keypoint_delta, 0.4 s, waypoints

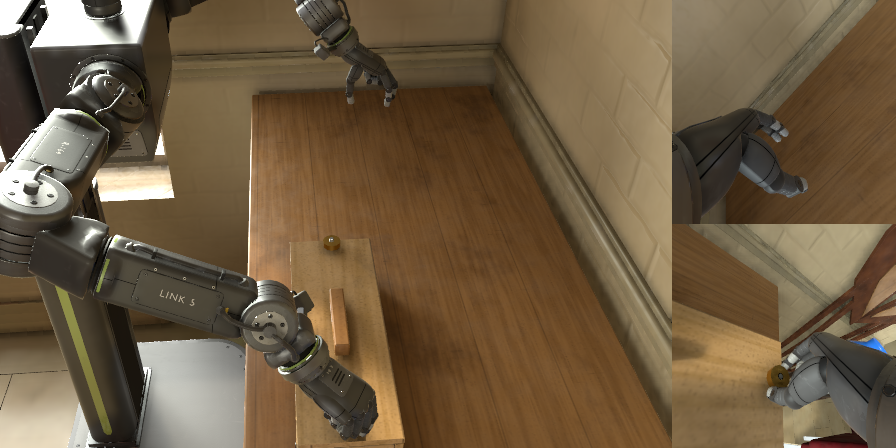R 14 781 568, 0 100 1, 92 0 -38, 15, tips 13 21 105, 13 58 105, 6 38 58, -8 35 52, -18 34 46. L 65 700 1288, 0 100 0, -100 0 5, 60, tips 12 -3 104, 20 -75 106, 6 -76 105, -8 -34 55, -18 -33 50. Base. Camera 893, 0 62 78, 100 0 0

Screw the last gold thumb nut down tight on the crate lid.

R500500500496499502504499499t490499500i510502500m500500499r500500500l500500500 L500500500495500501504500500i500500500m500500500r500500500l500500500 B500500500
